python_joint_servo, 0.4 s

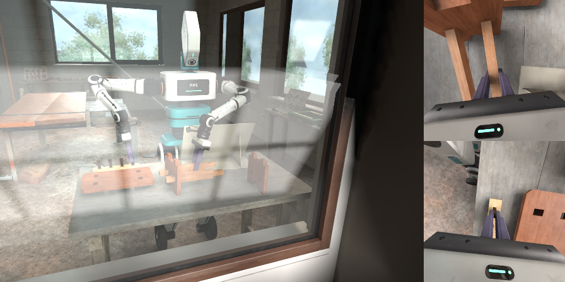R joints 71 107 -105 131 79 -58 -63, 221 -399 61, 1 14 -99, 100 -4 0, 7. L joints 86 0 -108 71 96 -57 -16, 477 -105 71, 2 -26 -96, -100 -9 0, 24. Torso joints 402. Base. Camera 1807 -562 668, -88 37 -30, 38 93 2
right.servo_j([1.242, 1.865, -1.832, 2.293, 1.379, -1.015, -1.106])
right.gripper.move(0.007)
left.servo_j([1.497, 0.007, -1.891, 1.239, 1.682, -0.987, -0.282])
left.gripper.move(0.024)
torso.move(0.402)
base.move(0.000, 0.000, 0.000)

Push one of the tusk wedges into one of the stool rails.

right.servo_j([1.302, 1.785, -1.650, 2.282, 1.512, -1.204, -1.054])
right.gripper.move(0.000)
left.servo_j([1.496, 0.011, -1.888, 1.240, 1.685, -0.985, -0.289])
left.gripper.move(0.000)
